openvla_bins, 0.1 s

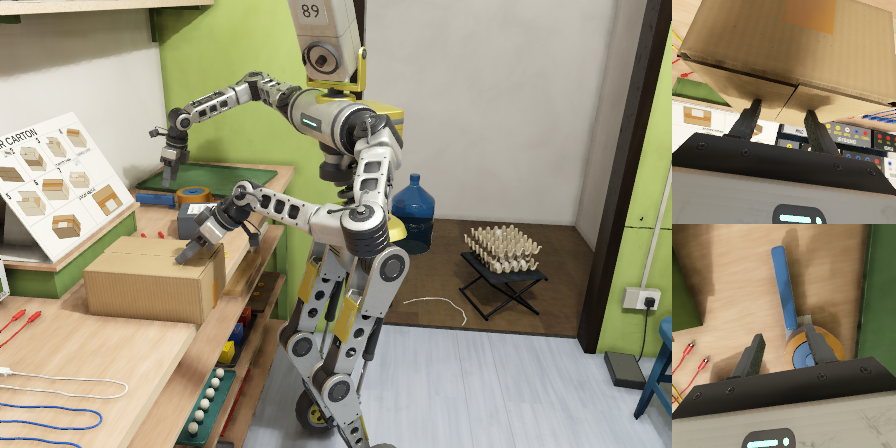R -544 -144 1827, -27 88 39, 10 -37 92, 56. L -338 62 1265, -74 59 33, -10 38 -92, 60. Base. Camera 675, 1 -92 -38

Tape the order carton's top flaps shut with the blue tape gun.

128 128 128 128 128 128 129 128 128 128 128 128 128 139 128 128 128
